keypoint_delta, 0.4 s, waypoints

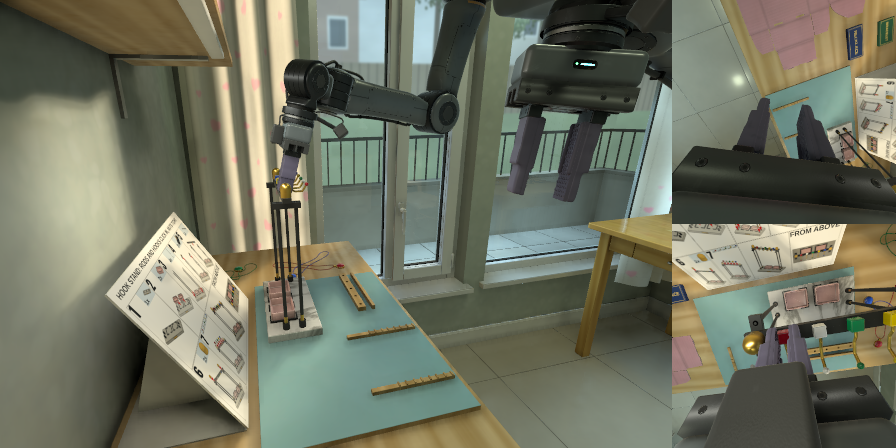R -107 129 692, -25 97 -6, -24 -1 97, 13. L 206 68 340, -15 99 -6, -96 -13 25, 34. Base. Camera 472, -1 30 96, 100 2 0

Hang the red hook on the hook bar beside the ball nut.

R500499499504500486497500515 L500499499500501501500501501 B500500500
